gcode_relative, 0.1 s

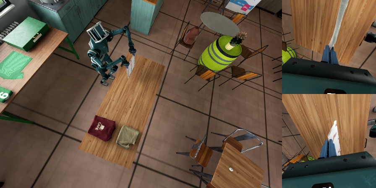R 544 -136 1138, 34 0 -94, -94 1 -34, 3. L 547 133 1135, 33 0 -95, -95 0 -33, 2. Base. Camera 877 -1098 2724, 1 37 -93, 93 34 15

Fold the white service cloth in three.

T1 G91 G1 X0.0 Y0.0 Z0.0 A0.0 B0.0 C0.0 S0.0
T2 G91 G1 X0.0 Y0.0 Z0.0 A0.0 B0.0 C0.0 S1.0
M100 (base) -25.1 15.6 0.0
